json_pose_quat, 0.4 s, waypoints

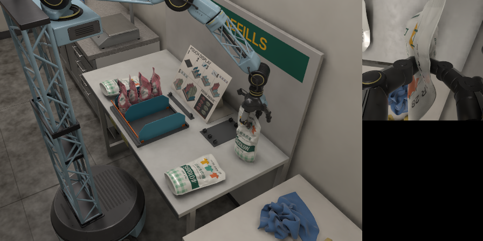R 628 -633 215, 0 0 -100, 100 1 0, 1, tips 0 -14 175, 30 94 176, 0 10 177, -30 95 176. Camera -361 -1431 1301, 44 61 -66, 81 -59 0
{"arm": {"position": [0.628, -0.633, 0.215], "rotation": [0.000, 0.703, 0.711, 0.000], "gripper": 0.001, "thumb": [0.000, -0.014, 0.175], "index": [0.030, 0.094, 0.176], "middle": [0.000, 0.010, 0.177], "ring": [-0.030, 0.095, 0.176]}}

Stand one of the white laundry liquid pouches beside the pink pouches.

{"arm": {"position": [0.628, -0.633, 0.245], "gripper": 0.000, "thumb": [0.000, 0.000, 0.169], "index": [0.030, 0.095, 0.176], "middle": [0.000, -0.010, 0.167]}}
